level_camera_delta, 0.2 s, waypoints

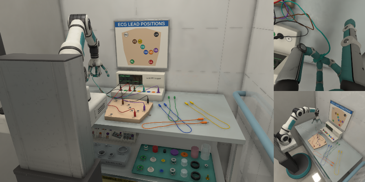R -323 404 1412, -2 100 1, -68 -2 73, 9, tips 0 -12 130, 100 -32 140, 7 11 131, -7 11 131, -89 -29 145. Base. Camera 570, -1 35 94, 100 3 0

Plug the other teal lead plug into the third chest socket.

R522498534503539512491t500508494i500500500m496493494r505493494l500500500 B500500500
